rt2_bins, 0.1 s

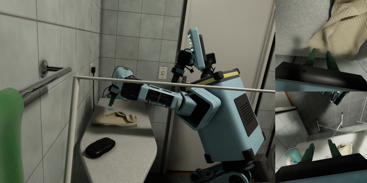R 367 -12 1097, 18 18 -97, -71 70 -1, 46. L 587 356 962, 19 17 -97, -59 81 2, 34. Camera -317 1166 1374, 63 -74 -25, -74 -66 9

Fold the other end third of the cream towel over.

0 128 128 128 128 128 128 149 128 128 127 128 128 128 177
